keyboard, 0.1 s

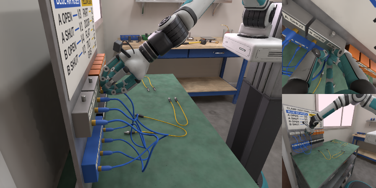R -102 233 519, -76 64 -7, 12 24 96, 10, tips 0 -12 147, 12 -4 147, 7 10 147, -7 13 148, -14 -6 148. Base. Camera 520, 0 45 90, 100 -1 0

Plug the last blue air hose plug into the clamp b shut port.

> d1 f1 j2 z6 ring 0 0 -1
